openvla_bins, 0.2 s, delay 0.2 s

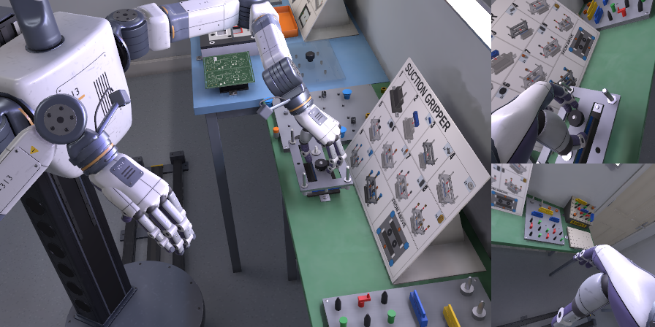R -141 99 877, 10 76 64, 89 23 -40, 96, tips 15 -12 123, 21 106 124, 4 106 125, -13 107 122, -28 104 102. L 175 -3 1308, 9 76 64, -80 -33 50, 44, tips 16 -17 124, 23 -76 125, 6 -76 125, -10 -41 66, -21 -39 59. Base. Camera 1754, -10 -76 -64

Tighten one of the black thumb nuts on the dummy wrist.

128 128 128 128 128 128 255 128 128 128 128 128 128 128 128 128 128 128 128 128 128 128 127 128 128 127 124 123 118 128 128 128 128 128 128 128 128 128 128 128 128 128 128 128 128 128 128
